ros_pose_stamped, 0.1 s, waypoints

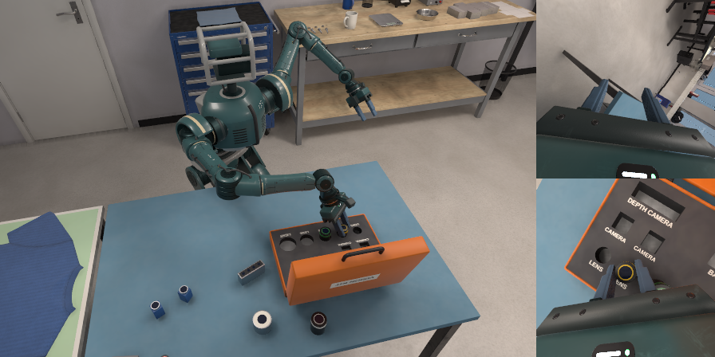R 646 -63 870, 46 9 -88, 20 -98 0, 33. L 357 523 918, 70 0 -71, 71 -1 70, 60. Base. Camera 1025 -789 1857, -52 51 -69, 71 70 -3
right_pose: {position: {x: 0.6460, y: -0.0634, z: 0.8704}, orientation: {x: -0.965, y: -0.097, z: -0.241, w: 0.022}}
right_gripper: {position: 0.0330}
left_pose: {position: {x: 0.3566, y: 0.5234, z: 0.9179}, orientation: {x: 0.656, y: 0.652, z: 0.269, w: 0.270}}
left_gripper: {position: 0.0596}
base: {forward: 0.0000, left: 0.0000, turn_left: 0.000}

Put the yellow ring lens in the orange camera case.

right_pose: {position: {x: 0.6460, y: -0.0634, z: 0.8644}, orientation: {x: -0.965, y: -0.091, z: -0.243, w: 0.021}}
right_gripper: {position: 0.0271}
left_pose: {position: {x: 0.3564, y: 0.5234, z: 0.9171}, orientation: {x: 0.657, y: 0.652, z: 0.268, w: 0.269}}
base: {forward: 0.0003, left: 0.0001, turn_left: 0.000}
